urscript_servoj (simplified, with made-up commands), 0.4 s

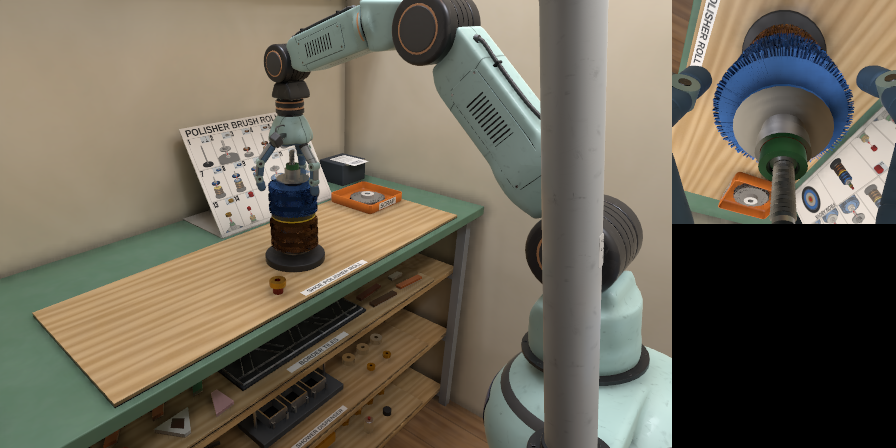R joints 2 28 69 0 72 0, 565 -22 197, 0 0 -100, 100 -3 0, 119, tips 0 -68 147, 59 34 146, -58 33 147. Torso joints 204. Base. Camera -182 671 535, 61 -68 -40, -75 -67 0
servoj([0.0380, 0.4922, 1.2085, 0.0050, 1.2638, -0.0073])
rq_move(42)
set_thumb([0.000, -0.068, 0.147])
set_index([0.059, 0.034, 0.146])
set_middle([-0.058, 0.033, 0.147])
set_torso([0.204])
set_base([0.000, 0.000, 0.0000])

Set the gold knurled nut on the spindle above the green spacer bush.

servoj([0.0386, 0.4691, 1.0926, 0.0048, 1.4022, -0.0072])
set_index([0.058, 0.034, 0.146])
set_middle([-0.058, 0.034, 0.147])
